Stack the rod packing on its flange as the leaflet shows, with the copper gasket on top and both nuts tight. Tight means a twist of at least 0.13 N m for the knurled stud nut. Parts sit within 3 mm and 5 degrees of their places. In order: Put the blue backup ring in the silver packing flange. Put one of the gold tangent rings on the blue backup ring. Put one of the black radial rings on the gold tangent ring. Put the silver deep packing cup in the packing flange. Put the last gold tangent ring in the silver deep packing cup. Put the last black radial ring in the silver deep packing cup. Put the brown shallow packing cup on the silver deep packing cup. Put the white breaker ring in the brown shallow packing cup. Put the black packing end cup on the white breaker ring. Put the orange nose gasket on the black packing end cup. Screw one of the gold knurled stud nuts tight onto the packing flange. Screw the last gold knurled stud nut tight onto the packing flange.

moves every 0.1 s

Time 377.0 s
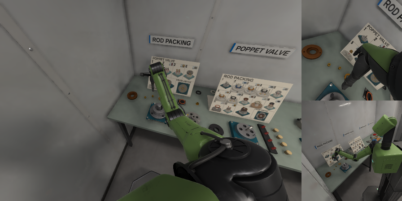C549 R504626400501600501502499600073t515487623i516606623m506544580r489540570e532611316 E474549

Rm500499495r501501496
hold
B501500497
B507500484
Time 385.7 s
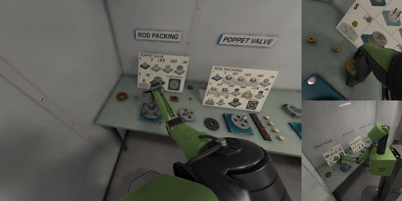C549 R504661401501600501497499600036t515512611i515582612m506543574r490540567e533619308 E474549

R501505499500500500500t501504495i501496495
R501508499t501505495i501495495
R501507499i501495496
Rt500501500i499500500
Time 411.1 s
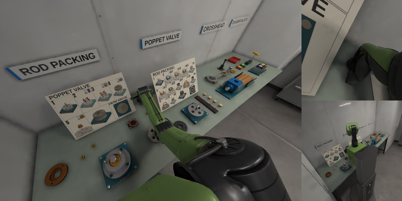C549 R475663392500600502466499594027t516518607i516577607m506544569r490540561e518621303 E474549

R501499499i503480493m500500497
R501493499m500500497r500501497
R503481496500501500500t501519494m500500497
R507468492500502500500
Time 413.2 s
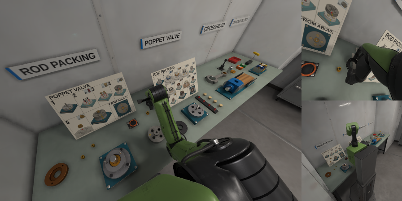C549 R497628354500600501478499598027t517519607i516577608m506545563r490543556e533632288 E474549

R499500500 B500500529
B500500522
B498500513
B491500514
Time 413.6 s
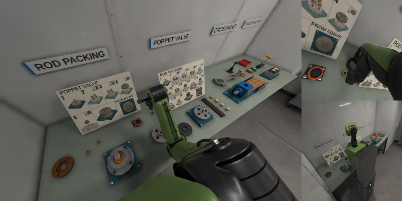C549 R498628353501600501478499598027t517519607i516577608m506545563r490543556e534632288 E474549

B482500526
B473499540
B465498552
R499499499 B458498562
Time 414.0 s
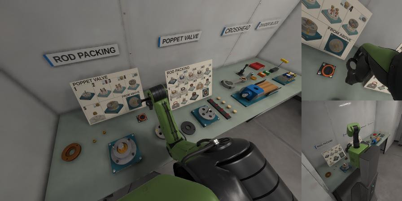C549 R497628353500600501478499598027t517519607i516577608m506545563r490543556e533632286 E474549

B453497569
B450497576
R500499499 B448496580
B448496579
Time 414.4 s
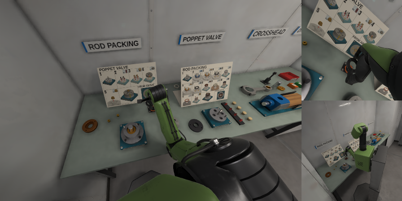C549 R497628354500600501478499598027t517519607i516577608m506545563r490543556e533632288 E474549

R500500500500499500500 B449497576
B453497570
R501500500500500500500 B458497564
B465498555
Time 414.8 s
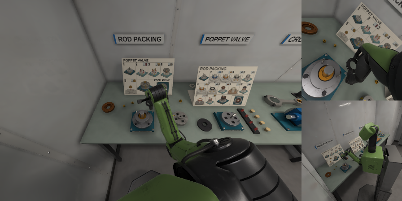C549 R497627354501600501478499597027t517519607i516577608m506545563r490543556e532632287 E474549

B473499540
R500501501 B481499528
B491499515
R501501502
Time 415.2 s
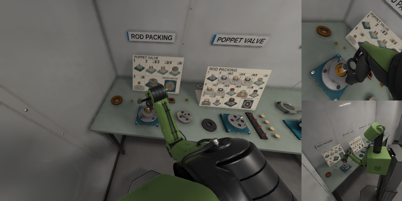C549 R497627354501600501478499598027t517519607i516577608m506545563r490543556e533632288 E474549

R500501502
hold
hold
hold
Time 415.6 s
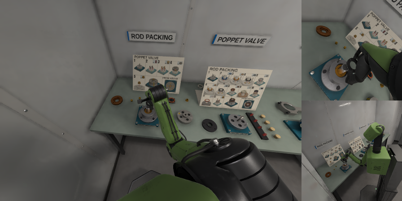C549 R498628353501600501478499598027t517519607i516577608m506545563r490543556e534632288 E474549

hold
Rt500519493
hold
hold
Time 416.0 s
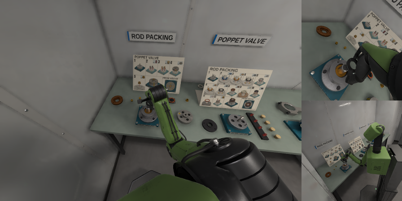C549 R498628354501600501478499598027t516519607i516577608m506545563r490543556e534632288 E474549

R495509497500497500500 B500500500
R490517495500494500500
R491515495500495500500
R496506498
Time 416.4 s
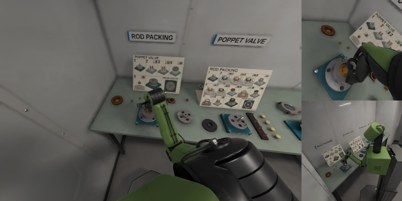C549 R495632352501600501473499596027t516519607i516577608m506545563r490543556e533633284 E474549

hold
hold
hold
R499500499500499500500
R498501499
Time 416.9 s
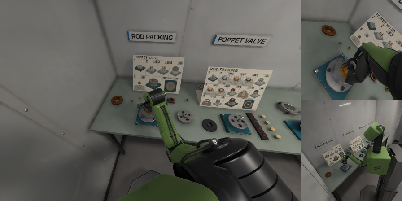C549 R495633352501600501472499596027t516519607i516577608m506545563r490543556e532633283 E474549

R499501499500499500500
hold
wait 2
R499499499500499500500
hold
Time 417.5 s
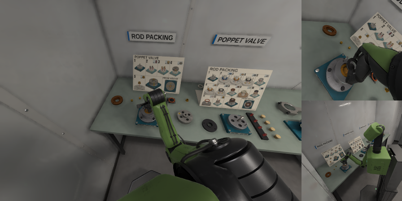C549 R494633352501600501471499596027t516519607i516577608m506545563r490543556e532634283 E474549

hold
hold
R499500499
R499499498500499500500
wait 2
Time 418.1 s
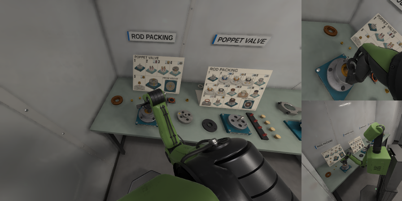C549 R494632351501600501470499595027t516519607i516577608m506545563r490543556e532634283 E474549

hold
hold
R501500499
hold
R501500499
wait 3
R500501500
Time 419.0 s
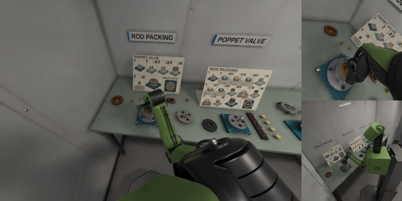C549 R494632351501600501470499595027t516519607i516577608m506545563r490543556e532634282 E474549

R501503500
R501504500
R501505501500500500500
R500505501
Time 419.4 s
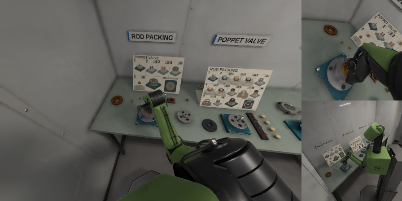C549 R495634351501600501470499595027t516519607i516577608m506545563r490543556e533634282 E474549

R500506500
R500506500
R500506500
R500507499
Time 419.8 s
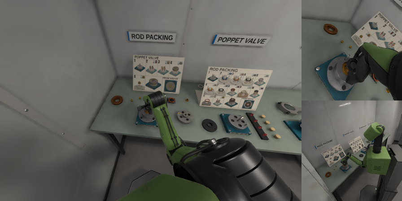C549 R495636351501600502470499595027t516519607i516578608m506545563r490543556e533634280 E474549

R499507499
R499506499
R499505499
hold
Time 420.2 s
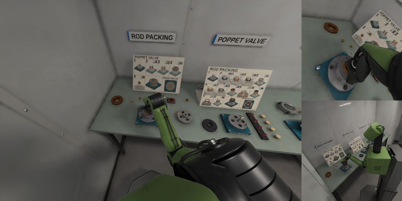C549 R494639351501600501470499595026t515520607i516578608m506545563r490543556e534635279 E474549

hold
R500501499
hold
Rt501513496i503484495
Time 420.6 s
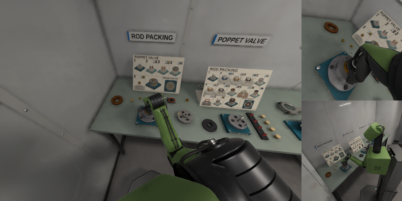C549 R494639351501600502470499595026t515520607i516578608m506545563r490543556e534635278 E474549

Rt500505499i501494499
Rt500499500i500500501
Rt500498501i499502504
Rt500497502i499502505
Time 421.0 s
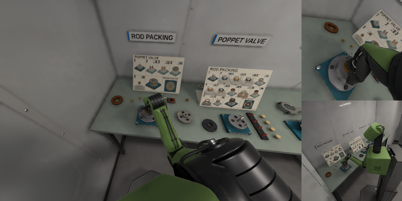C549 R495639351501600501470499595029t514518607i516580610m506545563r490543556e534635278 E474549

Rt500497502i500502505
Rt500497503i500501503m500500501
Rt500497503i500500499m500499505r500498505
R499499500t500497503m500500506r500499505
